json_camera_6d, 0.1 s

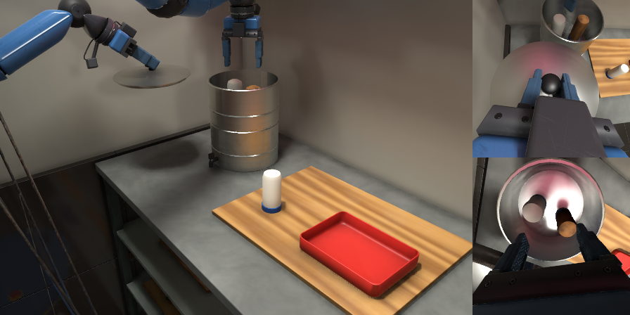R 19 -270 1217, 3 89 45, 97 9 -24, 81. L -229 -258 1162, 71 41 57, 41 41 -81, 33. Base. Camera 614, -2 -89 -45
{"right": {"position": [0.019, -0.270, 1.217], "rotation": [0.252, -0.442, 0.861, 0.967, 0.090, -0.236], "gripper": 0.081}, "left": {"position": [-0.229, -0.258, 1.162], "rotation": [0.567, -0.814, -0.122, 0.411, 0.409, -0.815], "gripper": 0.033}, "base": [0.000, 0.000, 0.000]}

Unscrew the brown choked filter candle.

{"right": {"position": [0.020, -0.269, 1.217], "rotation": [0.250, -0.443, 0.861, 0.968, 0.090, -0.235], "gripper": 0.077}, "left": {"position": [-0.229, -0.259, 1.161], "rotation": [0.566, -0.815, -0.123, 0.411, 0.409, -0.815], "gripper": 0.001}, "base": [0.000, 0.000, 0.001]}
